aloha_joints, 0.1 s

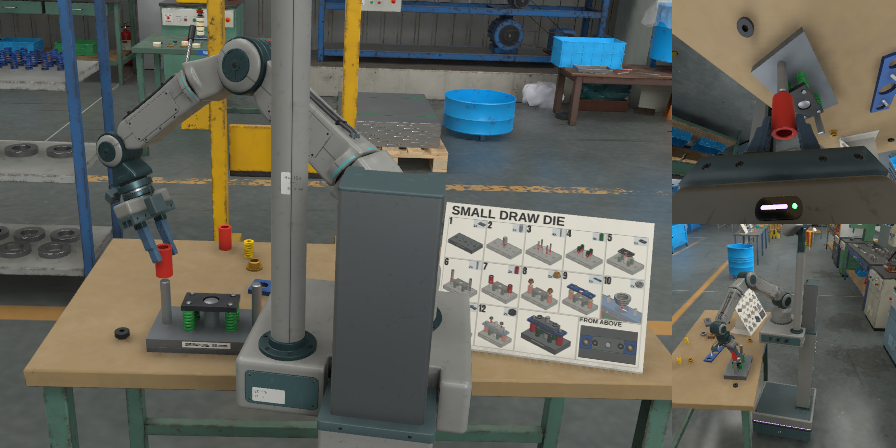R joints -59 52 15 79 -10 79 8, 249 472 187, -19 -43 -88, 92 -39 0, 33. Torso joints 615. Base. Camera -1068 -55 809, 92 13 -37, 15 -99 3
[-1.026, 0.900, 0.262, 1.373, -0.168, 1.380, 0.148, 0.30, 0.615, 0.000, 0.000, 0.000]

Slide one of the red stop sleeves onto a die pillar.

[-1.027, 0.907, 0.261, 1.371, -0.169, 1.377, 0.148, 0.21, 0.615, 0.000, 0.000, 0.000]
